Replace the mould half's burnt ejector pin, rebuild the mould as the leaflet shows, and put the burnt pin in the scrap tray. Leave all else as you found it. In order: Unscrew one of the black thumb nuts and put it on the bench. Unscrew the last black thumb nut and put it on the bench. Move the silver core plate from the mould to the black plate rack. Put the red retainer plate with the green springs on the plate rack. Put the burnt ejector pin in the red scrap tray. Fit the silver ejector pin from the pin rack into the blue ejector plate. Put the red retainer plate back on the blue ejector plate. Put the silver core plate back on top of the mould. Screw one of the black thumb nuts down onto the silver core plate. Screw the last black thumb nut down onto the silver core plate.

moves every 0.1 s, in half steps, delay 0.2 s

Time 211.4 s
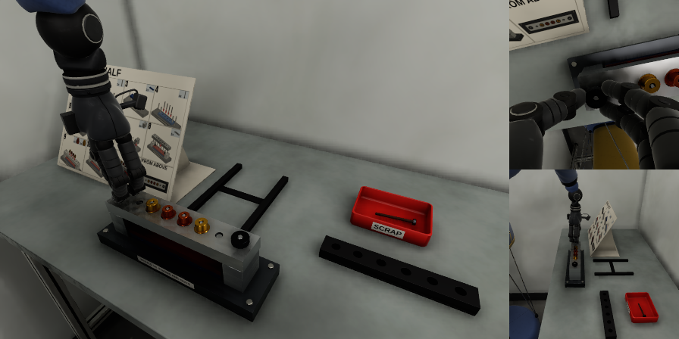C533 R437577359499600500566501425016t500479676i515518677m485518677e511437298

R503500500500600500500
R503500500500600500500e516522502
R503500500500600500500
R501500498501600498500e515522504
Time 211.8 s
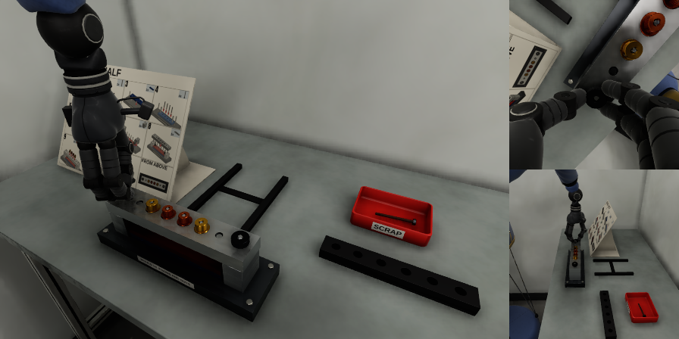C533 R437577359499600500499500400016t500480676i515519677m485519677e514441299

R501500498498600499500
R500500497498600499500e513520505
R500500497500600500500
R500500497501600498500e513520503
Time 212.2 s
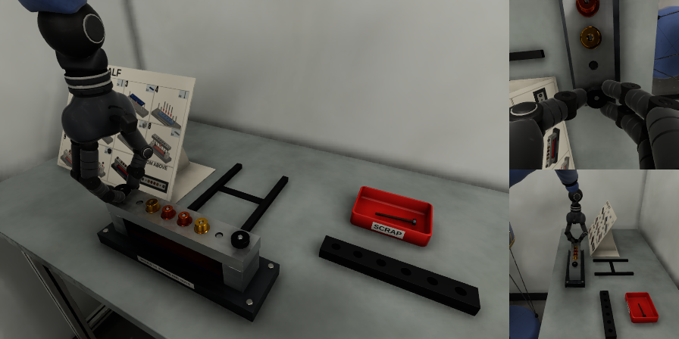C533 R437577360500600500433500426016t500480676i515519677m485519678e517445300

R500500497500600500500
R498500496500600500500e512520504
R498500496500600500500e508514503
R498500496498598499500e499500502
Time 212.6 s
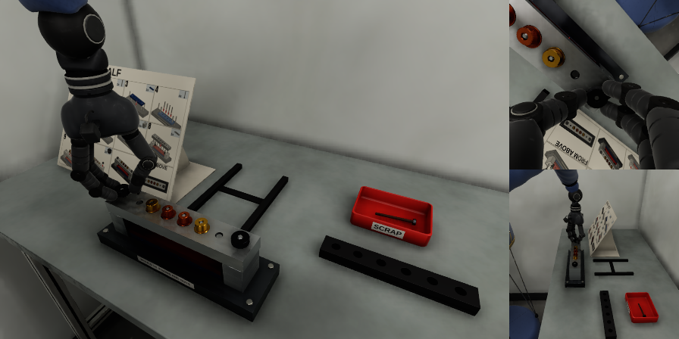C533 R438577359500600501401500490016t500480676i515519677m485519678e520449300

R497500498500594500500e500502500
R497500498500592500500
R497500498500596500500e512522504
R497500498500598500500
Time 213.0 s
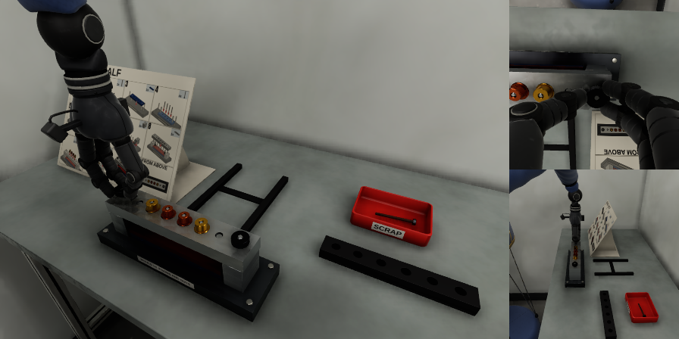C533 R438577359500600500418500557016t500480676i515519677m485519678e520449301

R496500499500598500500e509520505
R496500499500596500500t500511496i500492498m500491497
R497496500500568500500t500505498i500497499m500497499
R497492500500530500500t500499500i500501500m500501500
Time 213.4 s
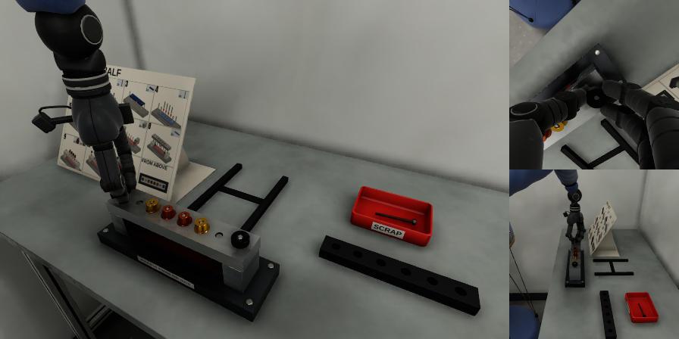C533 R437577358500600500475500597016t500480676i515519677m485519678e522453301

R498490499500508500500t500498500i500502500m500502500
R498492499t500498500i500503500m500503500
Rt500497500i500504500m500504500
Rt500492500i500509500m500508500
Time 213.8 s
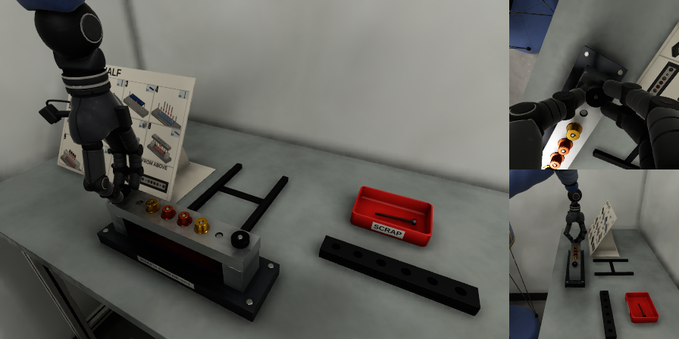C533 R437577358500600500506500600020t500478677i515521678m485520678e523455302

Rm500507500
R497498500500490500500i500505500m500506500e497494498
R497498500501456498500
R498496499501422498500
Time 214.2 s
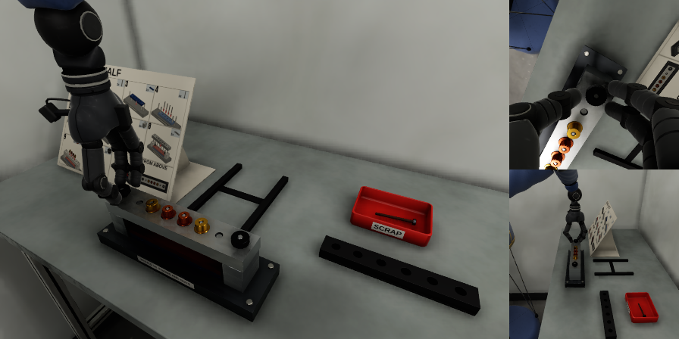C533 R437576358500600500506500600034t500471677i515528678m485527678e523454301

R498498499500406500500e497488495
R500498500498402499500
R500498500498402499500
R499498502500402500500e495488493
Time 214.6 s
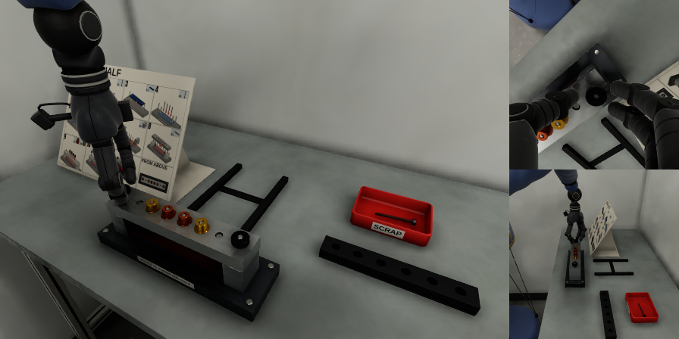C533 R438576358500600500459500591038t500469677i515530678m485530678e521451301

R499496502500402500500
R499496502500400500500e492484494
R497498500500400500500
R496498502500402500500e491482495
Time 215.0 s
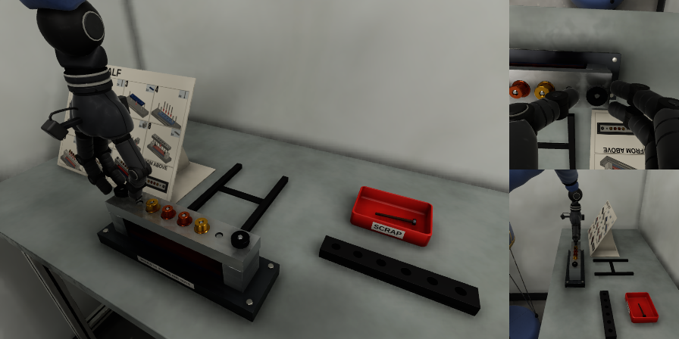C533 R438576359500600500409500541038t500469677i515530678m485530678e519448300

R496498502500402500500
R496498502501402498500
R496498502501402498500e491486498
R496498502500402500500
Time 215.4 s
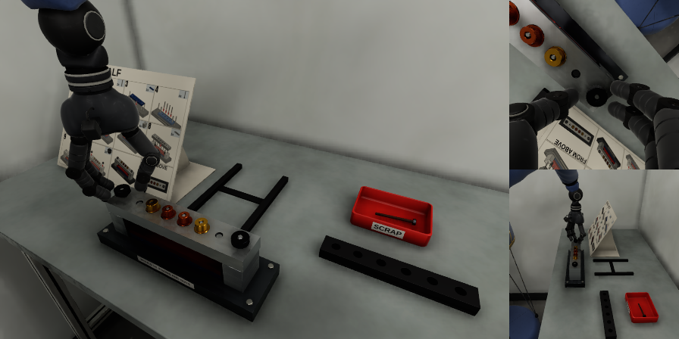C533 R438576359500600500405500470038t500469677i515530678m485530678e517444299

R497496500500402500500e488482496
R496498499500400500500
R496496499500400500500e487482495
R496498499500402500500
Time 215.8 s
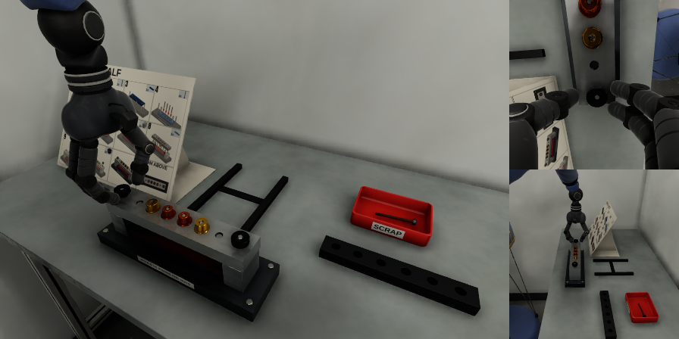C533 R437576360500600500449500414038t500469677i515530678m485530678e514440299

R496496499500402500500e487484497
R496498499500402500500
R496498499500402500500e485482496
R494498498500402500500
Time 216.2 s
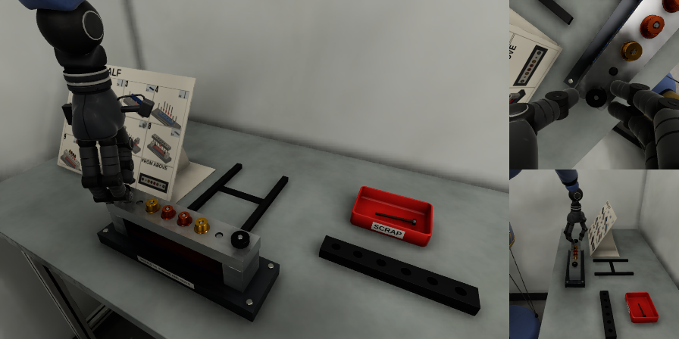C533 R437576359500600500519500402038t500469677i515530678m485530678e510436298

R495496496500402500500e487482495
R495496496500402500500
R497498498500402500500e487482495
R497500498500400500500
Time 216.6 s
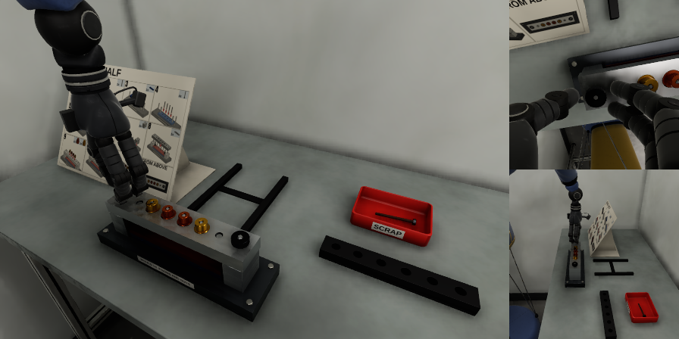C533 R437576359500600500580500439038t500469677i515530678m485530678e507432297

R497496498500400500500e485482493
R497496498500402500500
R498498496500402500500e487484495
R498500496500402500500
